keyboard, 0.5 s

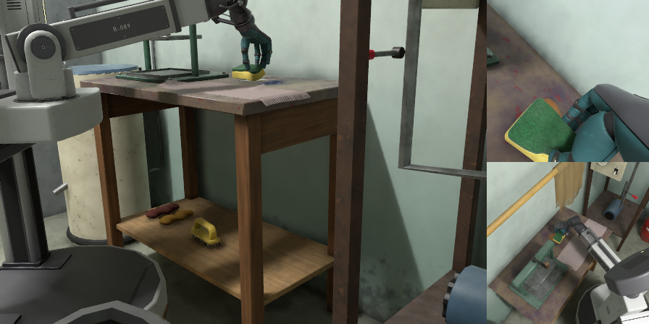R 32 125 1565, 0 100 1, 64 -1 77, 37, tips 15 16 123, 21 69 123, 4 68 123, -12 63 120, -28 63 108. Camera 978, -1 28 96, 100 3 0

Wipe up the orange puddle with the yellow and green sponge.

> f28 x14
